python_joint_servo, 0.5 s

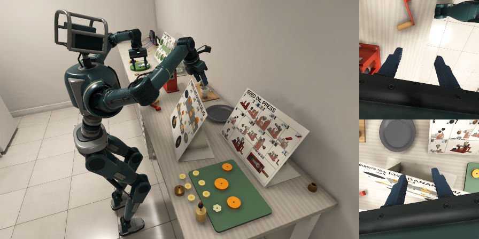R joints 138 60 -114 95 -76 84 26, 505 -329 348, 42 6 -91, 13 -99 0, 47. L joints 120 51 -88 119 118 -102 -30, 345 186 289, 0 0 -100, -98 20 0, 62. Torso joints 396. Base. Camera -12 -1179 785, 34 76 -55, 90 -44 -5
right.servo_j([2.410, 1.040, -1.987, 1.665, -1.329, 1.462, 0.451])
right.gripper.move(0.047)
left.servo_j([2.086, 0.886, -1.542, 2.071, 2.068, -1.780, -0.527])
left.gripper.move(0.062)
torso.move(0.396)
base.move(0.000, 0.000, 0.000)

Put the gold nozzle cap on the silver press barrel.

right.servo_j([2.410, 1.040, -1.987, 1.667, -1.329, 1.462, 0.452])
left.servo_j([2.086, 0.887, -1.542, 2.072, 2.068, -1.780, -0.527])
base.move(-0.011, -0.089, 0.026)
